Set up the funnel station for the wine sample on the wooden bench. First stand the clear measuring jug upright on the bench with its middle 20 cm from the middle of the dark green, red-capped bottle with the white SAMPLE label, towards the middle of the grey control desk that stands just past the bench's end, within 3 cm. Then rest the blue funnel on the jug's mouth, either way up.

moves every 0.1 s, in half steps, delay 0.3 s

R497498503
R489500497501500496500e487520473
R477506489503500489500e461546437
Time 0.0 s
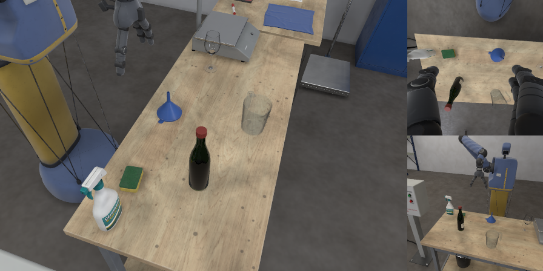C549 R446643460500600500532500595152t500408677i515590678m485590678e346526422

R459514471504500476500e415552416
R439524454507498467500e364540419
R430524451508498463500e338532433
R433520459507498465500e346536446
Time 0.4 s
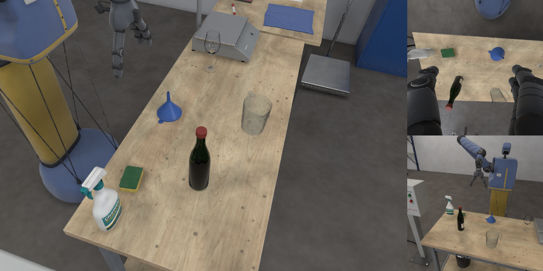C549 R444644459505600501532497595152t500408677i515590678m485590678e342530416

R443518466507498467500e360542454
R449520466507500470500e363550457
R456518468505500472500e372560461
R460514472504500476500e389566464
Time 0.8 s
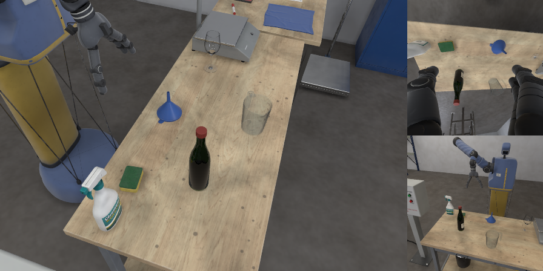C549 R431649448530595507528485595152t500408677i515590678m485590678e312537402

R463510478504500479500e404568469
R467510479504500482500e409570472
R467510479504500482500e409588469
R469510480503500480500
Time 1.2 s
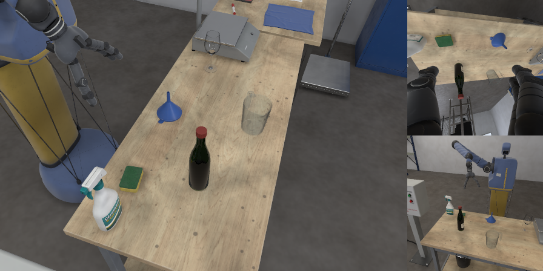C549 R424653442546588510524476594152t500408677i515590678m485590678e287547395

R473508485501500484500
R483508489503500489500
R489506494501502493500
R490506496500502492500e462566490
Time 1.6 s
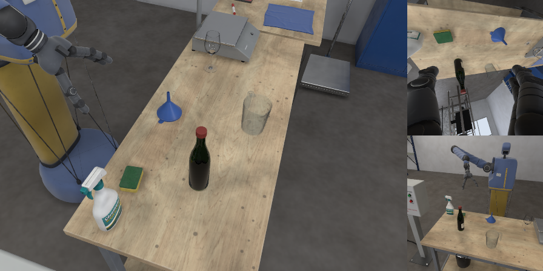C549 R417655437559580514520469593152t500408677i515590678m485590678e268564389

R489502494500500492500e456558496
R487502493501500490500e455556497
R487504493501500490500e458540503
R487506493501500490500e458524509
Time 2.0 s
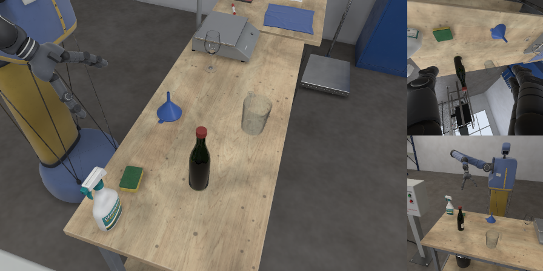C549 R415657434563576514519467593152t500408677i515590678m485590678e259580385

R490506493501502493500e459512513
R491502494503502491500e458494520
R489504494501500490500e456480524
R490504490501500487500e453474527
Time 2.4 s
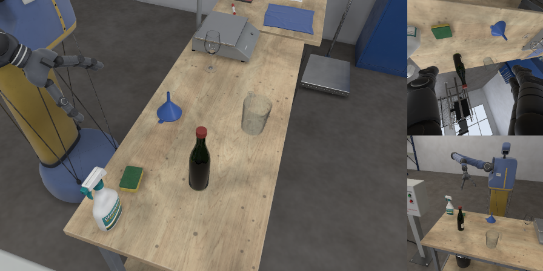C549 R412658432569570516515464592152t500408677i515590678m485590678e251589385

R507516487504506476500e459488521
R528526483508510466500
R545516494506512475500
R557506511503510491500
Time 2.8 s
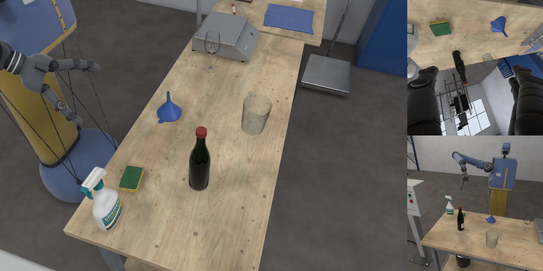C549 R411660430575564516513462591152t500408677i515590678m485590678e243587389

R565500525500508500500
R567498526500508503500
R557494525500506503500
R548492525500506506500
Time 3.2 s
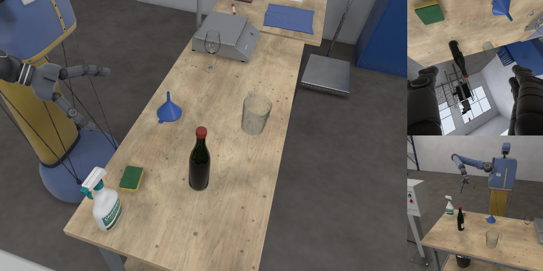C549 R419663428584553513514457589152t500408677i515590678m485590678e245596386

R544490524500506506500e589612475
R547492524500506506500e599602482
R551492525497506506500e609588487
R554496528497506509500
